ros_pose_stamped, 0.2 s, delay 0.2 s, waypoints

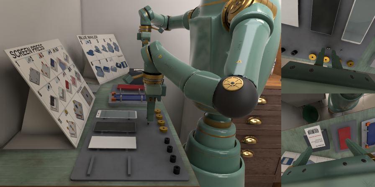R 340 -300 182, 0 0 -100, 0 100 0, 110. L 347 220 39, 0 0 -100, 0 -100 0, 22. Base. Camera 429 877 334, -6 -95 -31, -100 5 5
right_pose: {position: {x: 0.3398, y: -0.2999, z: 0.1824}, orientation: {x: 0.000, y: -1.000, z: 0.000, w: 0.001}}
right_gripper: {position: 0.1100}
left_pose: {position: {x: 0.3473, y: 0.2195, z: 0.0391}, orientation: {x: -1.000, y: 0.001, z: 0.000, w: 0.002}}
left_gripper: {position: 0.0219}
base: {forward: 0.0000, left: 0.0000, turn_left: 0.000}

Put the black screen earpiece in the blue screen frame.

right_pose: {position: {x: 0.3400, y: -0.3000, z: 0.1829}, orientation: {x: 0.000, y: -1.000, z: 0.000, w: 0.000}}
left_pose: {position: {x: 0.3476, y: 0.2195, z: 0.0317}, orientation: {x: -1.000, y: 0.001, z: 0.000, w: 0.002}}
base: {forward: 0.0004, left: -0.0002, turn_left: 0.000}
